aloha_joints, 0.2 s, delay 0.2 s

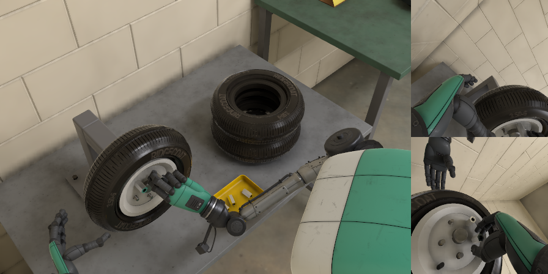R joints 60 41 -93 101 105 67 -99, 582 -74 303, 99 -16 -2, 12 65 75, 28, tips 15 25 125, 24 68 125, 6 68 125, -10 42 59, -22 41 54. L joints 29 13 -3 73 95 -43 10, 646 126 275, 19 -98 -1, -98 -19 1, 96, tips 15 21 118, 21 -115 119, 4 -115 120, -13 -116 117, -28 -113 96. Torso joints 267. Base. Camera 25 358 1208, 45 -50 -74, -77 -64 -4
[0.502, 0.229, -0.054, 1.282, 1.666, -0.758, 0.177, 1.00, 0.015, 0.021, 0.118, 0.021, -0.115, 0.119, 0.004, -0.115, 0.120, -0.013, -0.116, 0.117, -0.028, -0.113, 0.096, 1.046, 0.709, -1.631, 1.755, 1.836, 1.168, -1.720, 0.30, 0.015, 0.025, 0.125, 0.024, 0.068, 0.125, 0.006, 0.068, 0.125, -0.010, 0.042, 0.059, -0.022, 0.041, 0.054, 0.267, 0.000, 0.000, 0.000]

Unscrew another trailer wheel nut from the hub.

[0.502, 0.226, -0.052, 1.276, 1.669, -0.759, 0.169, 1.00, 0.015, 0.020, 0.118, 0.021, -0.114, 0.119, 0.004, -0.115, 0.120, -0.013, -0.115, 0.117, -0.028, -0.112, 0.097, 0.846, 0.366, -1.430, 1.440, 1.783, 1.649, -0.962, 0.31, 0.015, 0.025, 0.124, 0.024, 0.068, 0.125, 0.006, 0.069, 0.125, -0.010, 0.041, 0.064, -0.022, 0.040, 0.058, 0.268, 0.000, 0.000, 0.000]
